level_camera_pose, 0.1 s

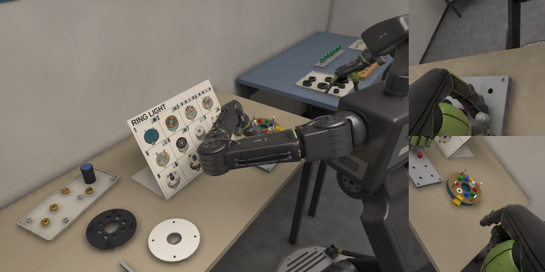R 555 575 1176, -1 100 -1, -98 -1 22, 72, tips 15 -12 123, 15 105 124, 7 44 75, -10 40 66, -21 39 60. L 191 745 970, 0 100 0, -100 0 4, 10, tips 14 -31 125, 24 -56 126, 6 -56 126, -10 -40 66, -21 -39 59. Base. Camera 1614, -1 55 83, 100 2 0
R639644544499600499402499522072t500500500i500500500m500500500r500500500l500500500 L548686492500600500400500504010t500500500i500500500m500500500r500500500l500500500 B500500500

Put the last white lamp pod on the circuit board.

Rt501500500i500500501 L548686492500600500400500504009i500501499m500504500l499500500
